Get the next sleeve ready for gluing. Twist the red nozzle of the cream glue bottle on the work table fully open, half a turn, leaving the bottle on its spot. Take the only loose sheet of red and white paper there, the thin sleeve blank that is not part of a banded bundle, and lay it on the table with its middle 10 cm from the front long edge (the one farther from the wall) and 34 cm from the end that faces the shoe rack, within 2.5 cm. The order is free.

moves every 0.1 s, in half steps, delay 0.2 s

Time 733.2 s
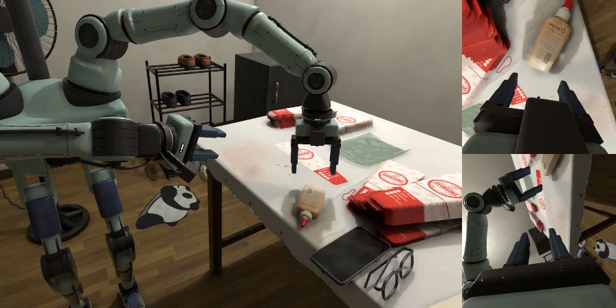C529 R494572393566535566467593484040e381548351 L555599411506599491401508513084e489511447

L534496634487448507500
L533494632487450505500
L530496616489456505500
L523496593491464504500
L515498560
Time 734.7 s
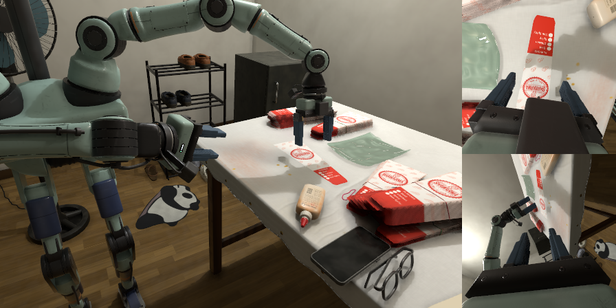C529 R494572393566535566467593484040e381548351 L564598448508598480407500463092e491511469

L503582503
L502568502
L500542500
hold
L500508500
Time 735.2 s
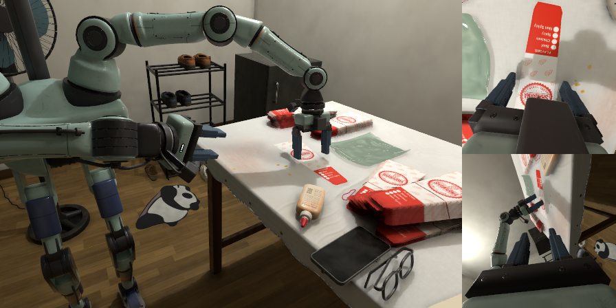C529 R494572393566535566467593484040e381548351 L565611449508598480407500464092e493521468

L500504500
hold
hold
hold
hold
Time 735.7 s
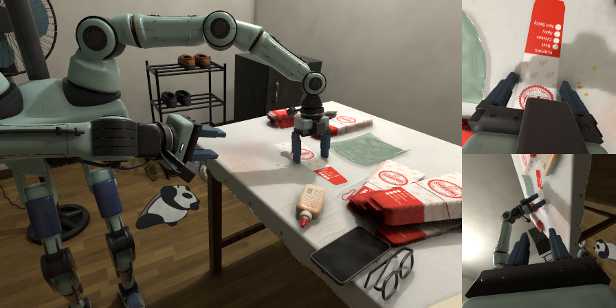C529 R494572393566535566467593484040e381548351 L564613448508598480407500464092e493523468

L500504500500500500486
hold
hold
hold
L500504500500500500495
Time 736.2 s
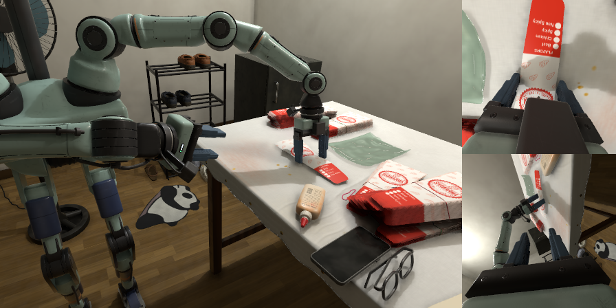C529 R494572393566535566467593484040e381548351 L564613449508598480407500464078e493523468

hold
hold
hold
hold
hold
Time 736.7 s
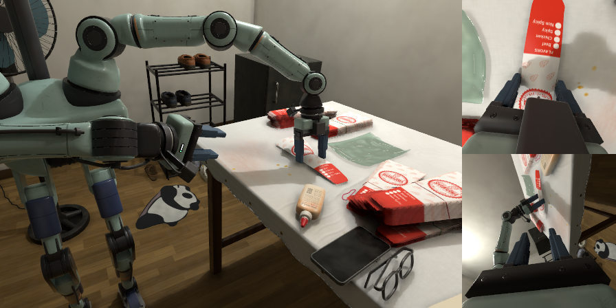C529 R494572393566535566467593484040e381548351 L564613449508598480407500463073e493523468

hold
hold
hold
hold
hold
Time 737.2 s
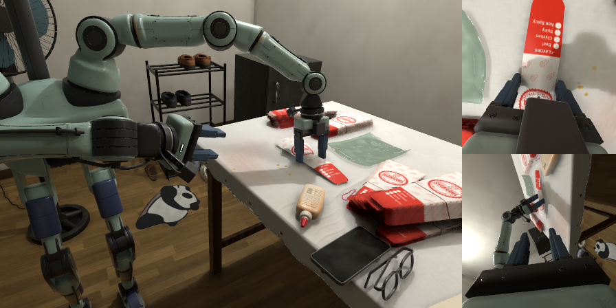C529 R494572393566535566467593484040e381548351 L564613449508598480407500463073e493523468

hold
hold
hold
hold
hold
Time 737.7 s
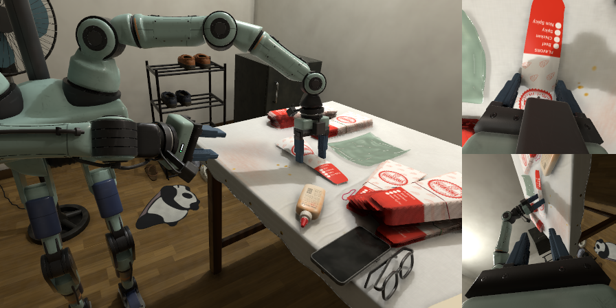C529 R494572393566535566467593484040e381548351 L564613449508598480407500463073e493523468

hold
hold
hold
hold
hold
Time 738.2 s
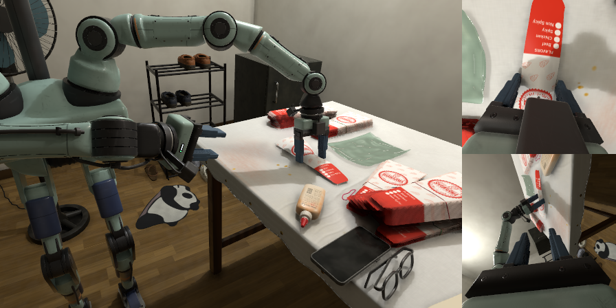C529 R494572393566535566467593484040e381548351 L564613449508598480407500463073e493523468

hold
hold
hold
hold
hold
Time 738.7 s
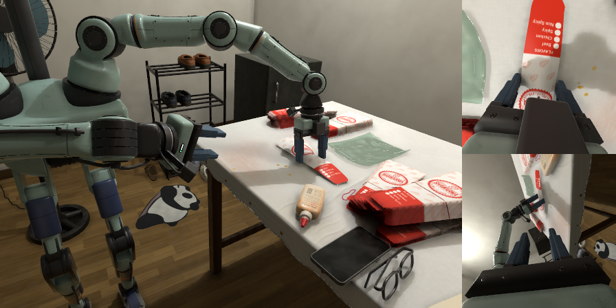C529 R494572393566535566467593484040e381548351 L564613449508598480407500463073e493523468

hold
hold
hold
hold
hold
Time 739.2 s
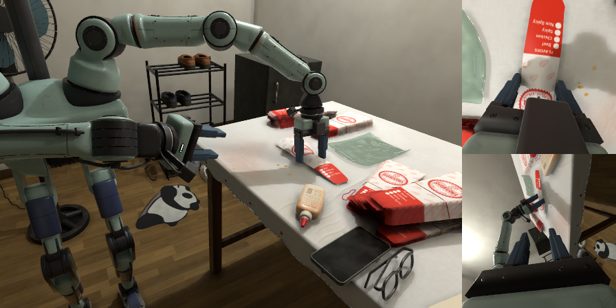C529 R494572393566535566467593484040e381548351 L564613449508598480407500463073e493523468

hold
hold
hold
hold
hold
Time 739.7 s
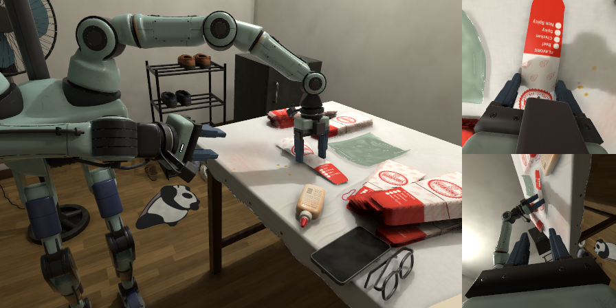C529 R494572393566535566467593484040e381548351 L564613449508598480407500463073e493523468

hold
hold
hold
hold
hold
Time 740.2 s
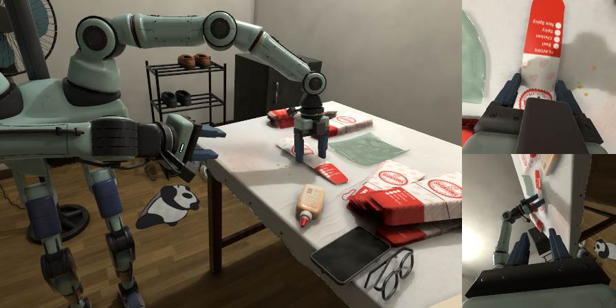C529 R494572393566535566467593484040e381548351 L564613449508598480407500463073e493523468

hold
hold
hold
hold
hold
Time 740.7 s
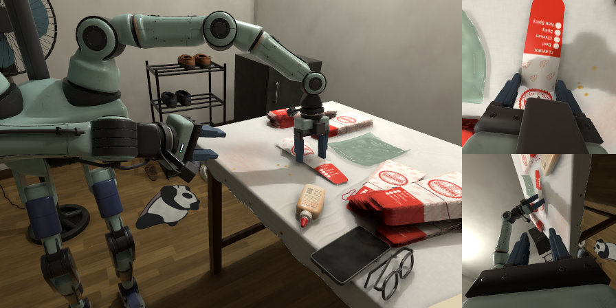C529 R494572393566535566467593484040e381548351 L564613449508598480407500463073e493523468

hold
hold
hold
hold
L500504500500500500495
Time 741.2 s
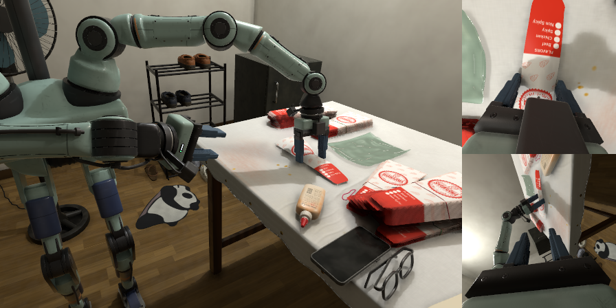C529 R494572393566535566467593484040e381548351 L564613449508598480407500463073e493523468

hold
L500504500500500500497
hold
L500496500
L500484500
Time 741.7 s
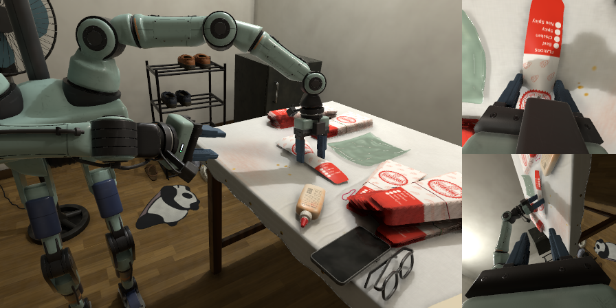C529 R494572393566535566467593484040e381548351 L564613449508598480407500463066e493523468

L500470500
L502458500
L500460498500500500505
hold
L500486500500500500497
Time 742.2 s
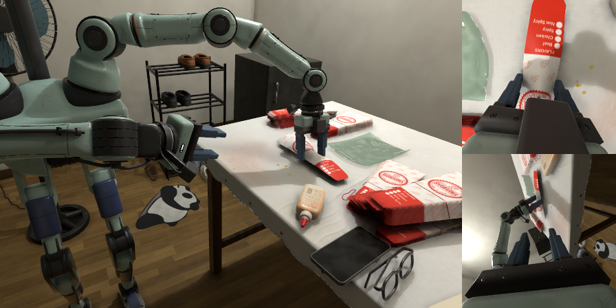C529 R494572393566535566467593484040e381548351 L564610449508598480407500463066e493521468

hold
hold
L500500500500500500497
hold
hold
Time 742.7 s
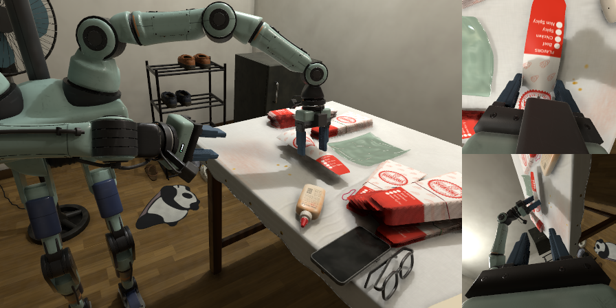C529 R494572393566535566467593484040e381548351 L565607449508598480407500463069e492518468

hold
L483500496500498500500
L463500490500496500500
L434500480500492500505
L410500473500490500500
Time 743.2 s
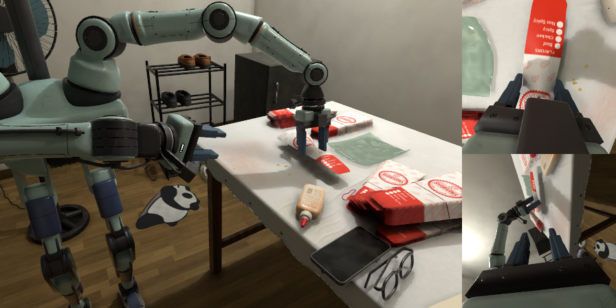C529 R494572393566535566467593484040e381548351 L564607448508598480407500463066e492518468

L392500466500490500497
L384498464500488502500
L380498465500488502500
L380500465500488502500
L382502465500488500500
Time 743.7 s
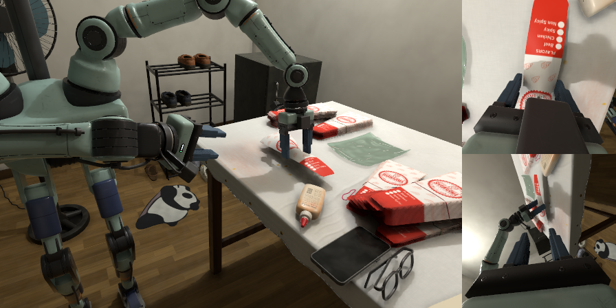C529 R494572393566535566467593484040e381548351 L549607444509598481409500458068e488501469

L388506467500490500500
L410514473500492500500
L435526482500494502500
L463532490
L481532496500498502512
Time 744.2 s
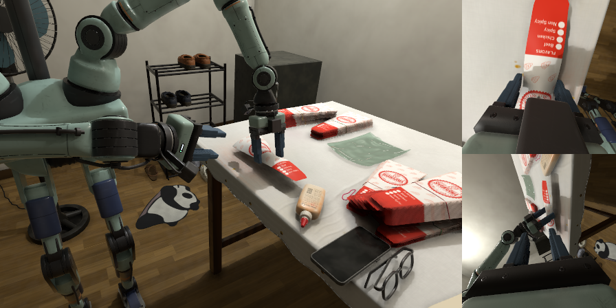C529 R494572393566535566467593484040e381548351 L528607437511598482412501452068e483489465

L491524498
hold
hold
L500502500500500500514
hold
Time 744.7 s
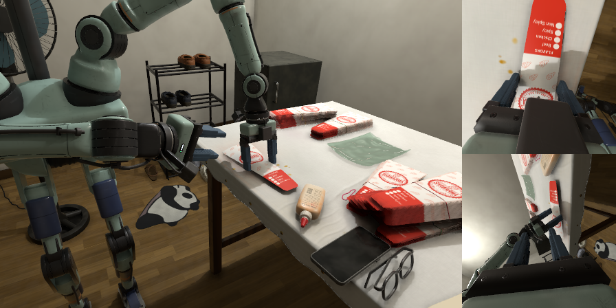C529 R494572393566535566467593484040e381548351 L523612436510598482413500450080e484490463

L500496500
L500480500
L498458500
L490428500
L480402504
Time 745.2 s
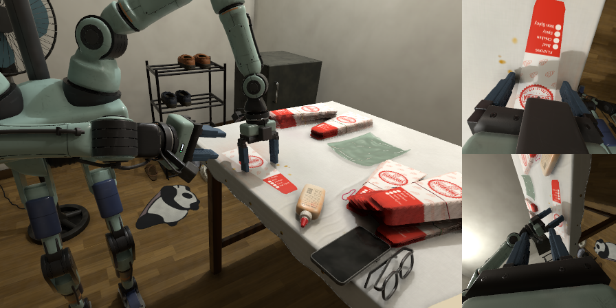C529 R494572393566535566467593484040e381548351 L523612436510598482413500450094e483490463

L463388508
L452386513
L449400511
L457420509
L471448506
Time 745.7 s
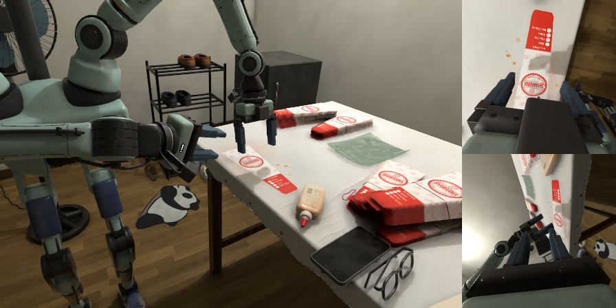C529 R494572393566535566467593484040e381548351 L519596437511598482413500450094e474477466

hold
hold
hold
hold
hold
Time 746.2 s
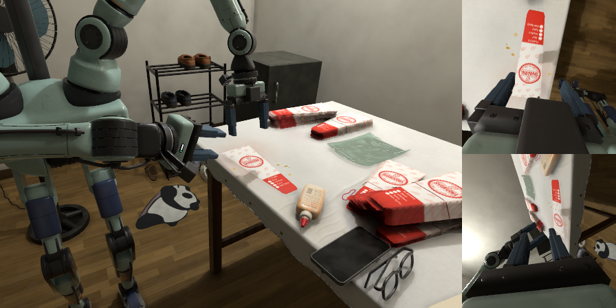C529 R494572393566535566467593484040e381548351 L514585438511598482413500450094e466468468

hold
L500500500
hold
hold
hold
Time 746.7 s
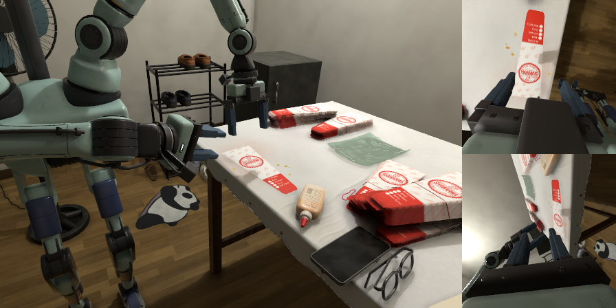C529 R494572393566535566467593484040e381548351 L514585438510598482413500450094e466468468

hold
hold
hold
hold
hold
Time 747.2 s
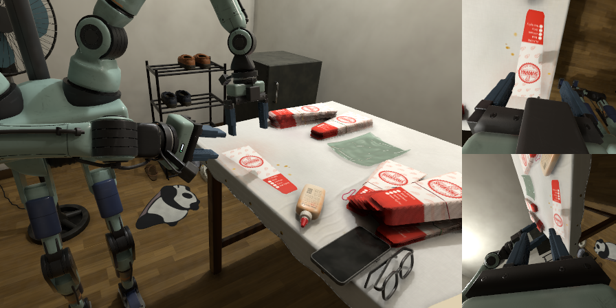C529 R494572393566535566467593484040e381548351 L514585438510598482413500450094e466468468

hold
hold
hold
hold
hold
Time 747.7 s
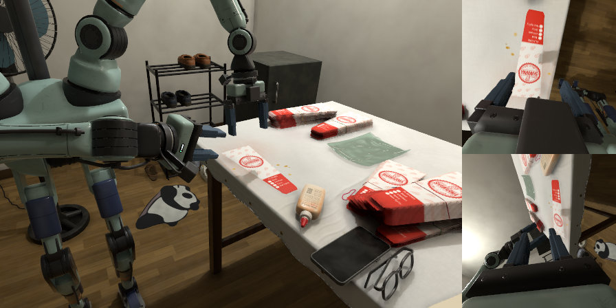C529 R494572393566535566467593484040e381548351 L514585438510598482413500450094e466468468

hold
hold
hold
hold
hold
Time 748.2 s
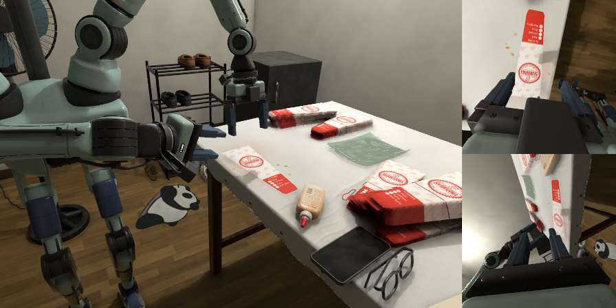C529 R494572393566535566467593484040e381548351 L514585438510598482413500450094e466468468

hold
hold
hold
hold
hold
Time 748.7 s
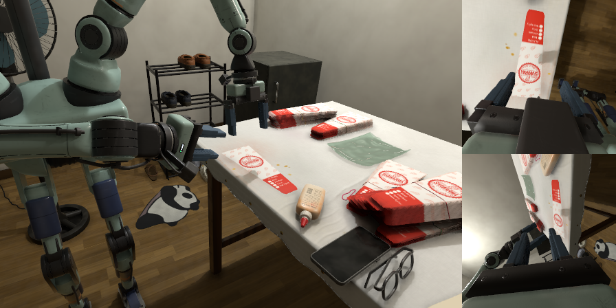C529 R494572393566535566467593484040e381548351 L514585438510598482413500450094e466468468

done
